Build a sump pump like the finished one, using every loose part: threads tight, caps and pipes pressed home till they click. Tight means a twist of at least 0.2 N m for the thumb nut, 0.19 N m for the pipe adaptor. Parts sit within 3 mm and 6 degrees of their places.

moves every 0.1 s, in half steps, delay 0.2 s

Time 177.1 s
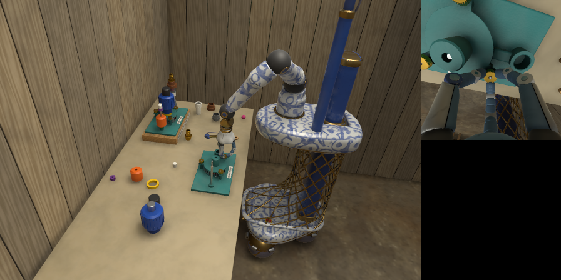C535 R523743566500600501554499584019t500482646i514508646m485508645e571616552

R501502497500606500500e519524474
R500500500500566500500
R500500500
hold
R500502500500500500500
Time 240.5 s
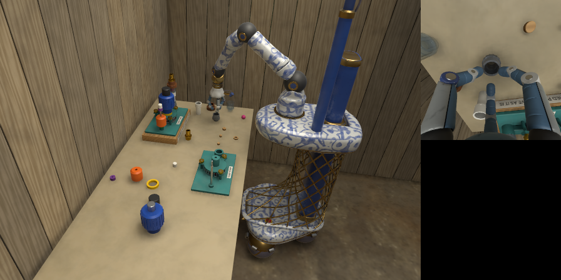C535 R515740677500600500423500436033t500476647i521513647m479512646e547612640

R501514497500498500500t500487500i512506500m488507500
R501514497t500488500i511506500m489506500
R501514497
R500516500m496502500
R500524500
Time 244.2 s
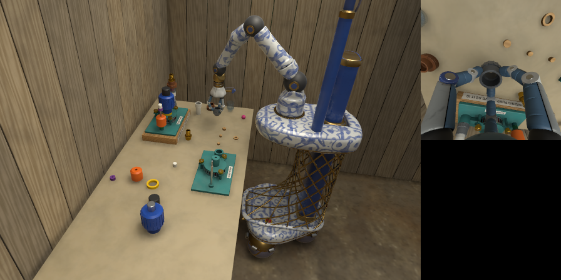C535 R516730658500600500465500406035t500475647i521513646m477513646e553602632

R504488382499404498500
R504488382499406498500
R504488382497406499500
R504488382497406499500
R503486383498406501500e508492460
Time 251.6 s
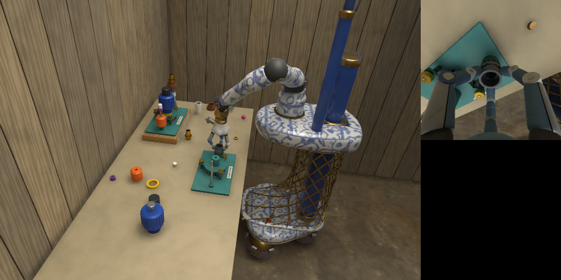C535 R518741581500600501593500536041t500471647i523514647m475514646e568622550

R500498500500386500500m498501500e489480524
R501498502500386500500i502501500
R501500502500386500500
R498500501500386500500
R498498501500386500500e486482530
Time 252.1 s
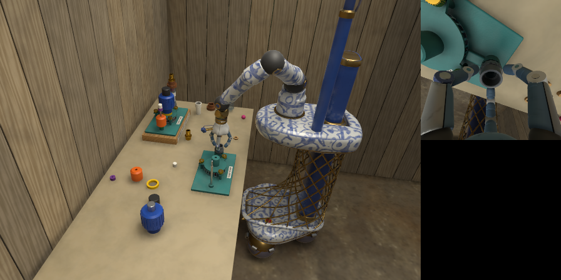C535 R517741581499600501510500599051t500467647i529517646m471516646e565616556

R500498500500386500500i499499500
R500500500500386500500
R500500500500386500500
R500500500502388499500
R500498500502386499500
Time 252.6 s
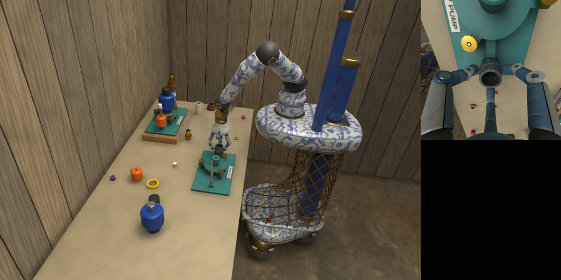C535 R517741581499600500416499554050t500467647i529516647m471516646e561610566

R500498500499386498500e486488535
R500498500499386498500
R502500499500388500500
R500500500500388500500
R501500502500386500500
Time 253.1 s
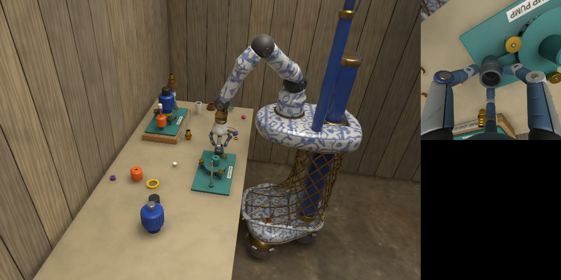C535 R518741580500600499413499450050t500467647i528516647m471516646e557607576

R501500502500386500500
R500500500500388500500
R502500499502388499500
R500500500500386500500e491498527
R500498500500386500500
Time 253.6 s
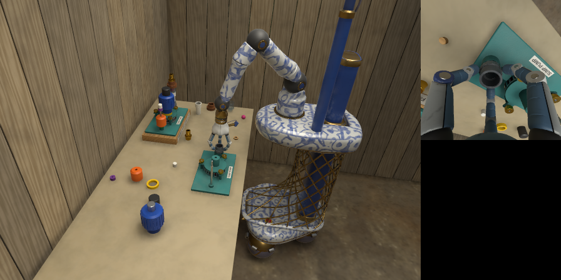C535 R518741581500600500504500400050t500467647i528516647m471516646e552604586

R501498502500386500500
R500500500500388500500
R500500500500388500500
R500500500500388500500
R500500500500394500500
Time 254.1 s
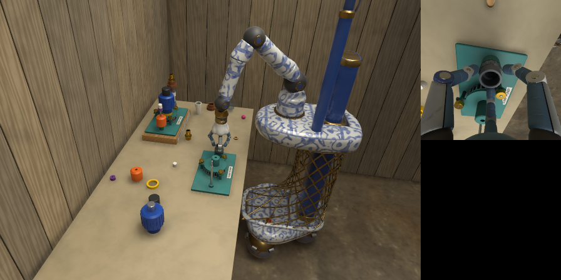C535 R518741581500600500591500458050t500467647i528516647m471516646e550604595

R498500501500436500500e495502515
R498500501500480500500
hold
hold
hold
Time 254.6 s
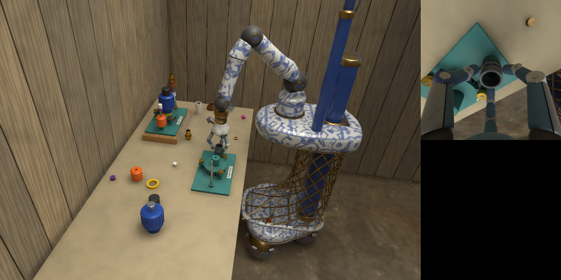C535 R517741581500600501598500518050t500467647i528516647m471516646e547605601

Rt500503500i497499500m502499500
Rt500506500i495497500m504498500
hold
Rt500506500i496497500m504498500
Ri497498500m504498500
Rt500502499i498499499m501500500
Rt500507497i491495496m507496497
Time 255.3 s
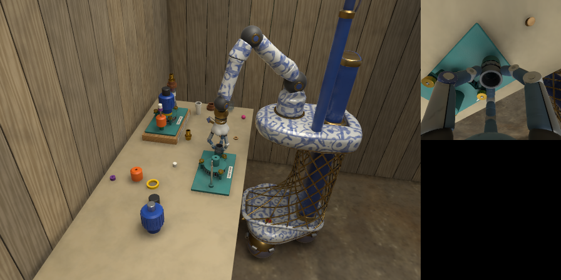C535 R517741581500600501598500518039t500473647i524514647m475514646e547605601

Rt500512495i485491493m514492494
R502498499500508500500t500513495i484490493m515491493
R502498499500548500500
R500498500500592500500i484492493
R500498500500610500500t500513495
R500498500500614500500i483492493
R500498500500614500500
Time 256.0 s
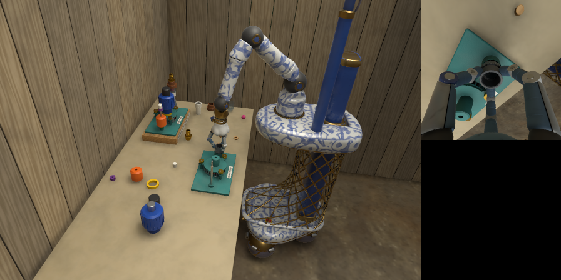C535 R518741581500600501598500481036t500475646i523512646m478513646e548605598

R502498499500614500500e513500461
R502498499500614500500
R502498499500614500500
R500500500500614500500t500512495i484493493m512492494
R500500500500614500500
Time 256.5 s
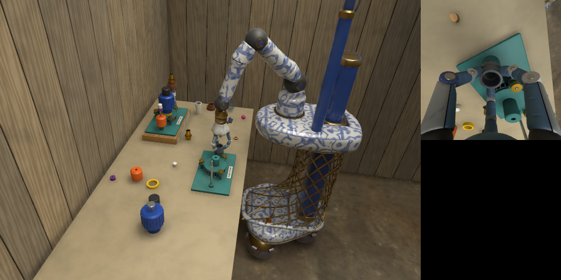C535 R518741581501600500528500404035t500475646i523512646m478513646e551605589

R500498500500614500500
R500498500500612500500e517506459
R500498500500612500500
R500498500500614500500
R500498500500614500500
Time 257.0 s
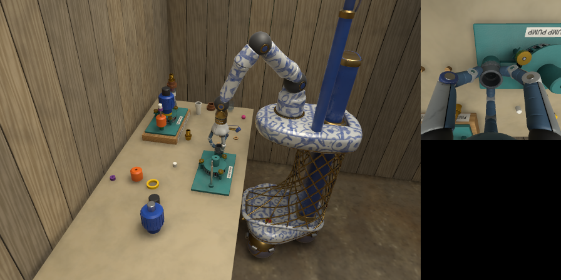C535 R518741581500600499435500424035t500475646i522513646m477513646e555606579

R500498500501616502500
R500500500501614502500i484492493m513491494e519516455
R500500500500612500500
R500498500500614500500
R500498500500614500500
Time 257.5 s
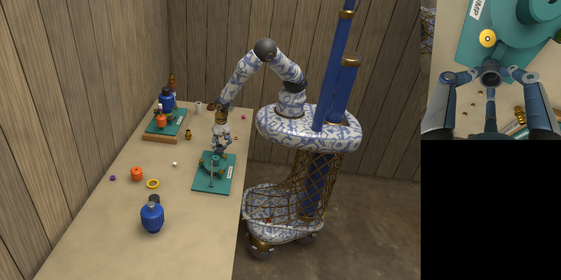C535 R517741580499600500406499533035t500475646i522513646m477513646e559609568

R501498502500614500500e520522460
R501498502500614500500
R502498499501614502500
R503498501500614500500
R503498501500614500500e515524472
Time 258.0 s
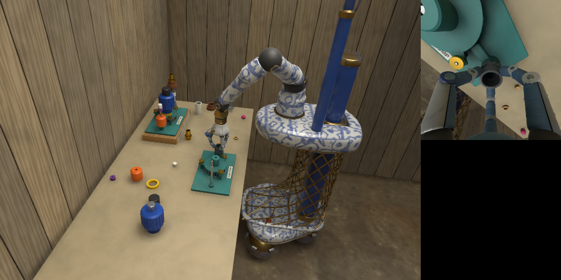C535 R517741581499600500486500599035t500475646i522513646m477513646e563615558

R501500502500616500500
R501500502500616500500
R502500499500614500500e513524475
R502498499500614500500
R502498499500608500500e512520481
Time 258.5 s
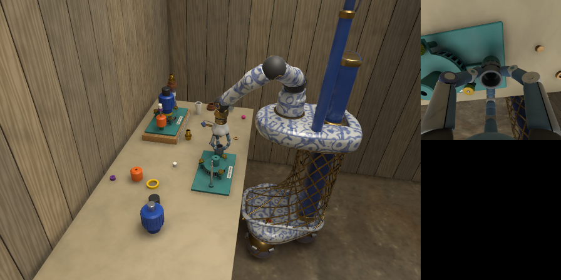C535 R517741581500600500582500557035t500475646i522513646m477513646e567621551

R502498499500566500500
R502498499500522500500
hold
hold
R502498499500496500500t500506498i492496497m507496498
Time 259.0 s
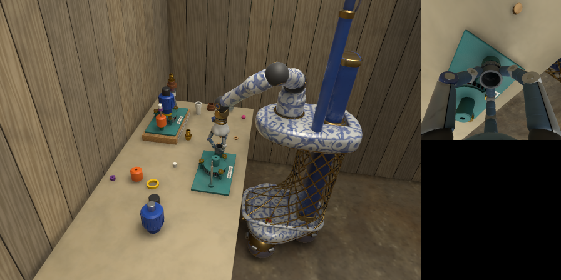C535 R518741581500600501599500487035t500475646i522513646m477513646e569625547

R502498499500486500500t500501500i499500500m501500500
R502498499499446498500t500499500i501500500m499500500
R503498501499406498500t500499500i501501500m499501500e492484514
R503500501500388500500t500499500i501501500m498502500
R503500501501384502500t500498500i502501500m498502500
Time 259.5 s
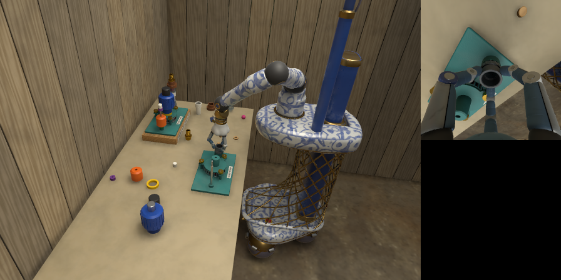C535 R518741581500600501600500506038t500473647i524513647m476513646e569624548

R500498500500386500500t500495499i505502499m496503500e488478522
R498498501500386500500m497502500
R498500501500384500500t500497500i503501500
R499500503500386500500e486480527
R500498500500386500500
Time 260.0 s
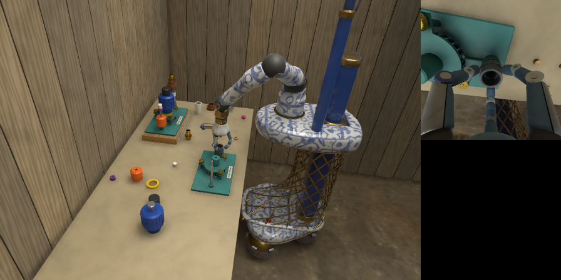C535 R518741581499600500542500591048t500468646i528516646m472516646e566618554

R502498499500386500500
R500500500500386500500
R498500501500386500500e485484533
R500498500500386500500
R500498500502386499500
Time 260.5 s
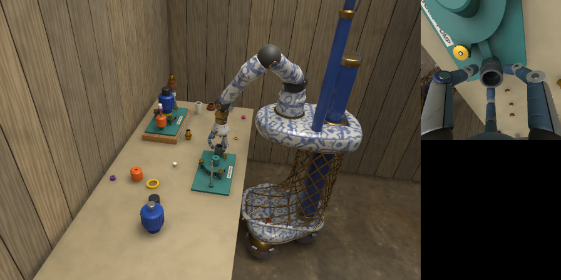C535 R517741581499600500438499579050t500467647i529516647m472516646e562612563

R500498500500386500500
R500500500500386500500
R501500502500386500500
R501500502502388499500e485492533
R500498500501386497500
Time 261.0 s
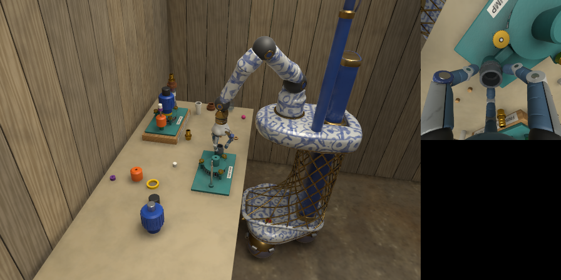C535 R518741580499600499402499481050t500467647i529516647m472516646e557607573

R500498500499386498500
R500500500500386500500e488494533
R500500500500388500500
R500500500500388500500
R499498503500386500500
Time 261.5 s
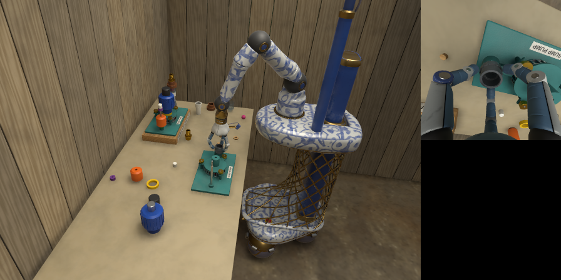C535 R518741581500600500472500404050t500467647i529516647m472516646e553605583

R500500500500386500500e489498528
R500500500500388500500
R500500500500388500500
R500500500500386500500
R500500500500388500500
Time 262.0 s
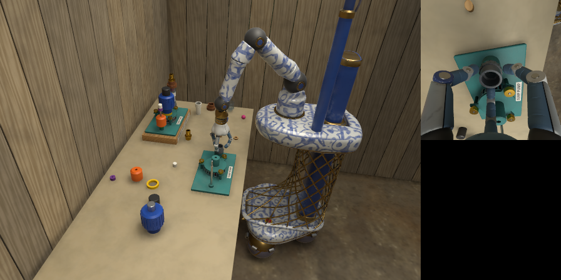C535 R518741581500600500572500431050t500467647i529516647m472516646e550604592

R500500500500396500500e492502529
R501498502500436500500
R501498502500478500500
R500500500
hold
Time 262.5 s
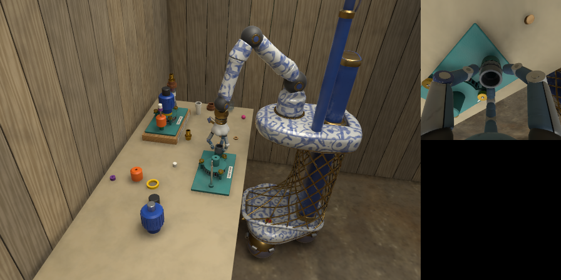C535 R518741581500600501599500517050t500467647i529516647m472516646e548605600

hold
hold
Rt500505500i495498500m504498500
hold
Rt500505500m504498500
Rt500505500i496498500m504498500
